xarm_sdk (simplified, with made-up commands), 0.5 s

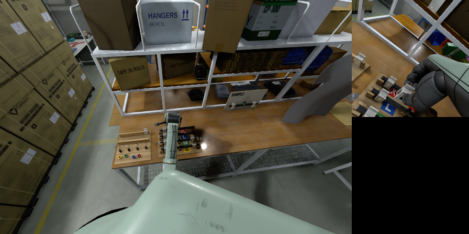R 304 -564 186, 0 0 -100, 48 -88 0, 17, tips 19 37 148, 30 73 150, 8 73 150, -13 52 68. Base. Head -69 49. Camera 58 -73 911, 24 -61 -75, -93 -36 0
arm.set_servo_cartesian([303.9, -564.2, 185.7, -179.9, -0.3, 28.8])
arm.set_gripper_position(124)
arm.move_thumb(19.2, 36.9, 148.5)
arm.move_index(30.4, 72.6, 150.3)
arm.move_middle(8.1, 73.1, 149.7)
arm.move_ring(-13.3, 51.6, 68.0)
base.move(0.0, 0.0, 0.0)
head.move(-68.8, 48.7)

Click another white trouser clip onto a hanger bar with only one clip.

arm.set_servo_cartesian([200.1, -622.1, 176.9, -179.9, -0.1, 28.6])
arm.set_gripper_position(13)
arm.move_thumb(22.5, 65.2, 138.5)
arm.move_index(28.5, 58.1, 145.1)
arm.move_middle(7.3, 61.0, 144.1)
arm.move_ring(-13.3, 51.7, 68.0)
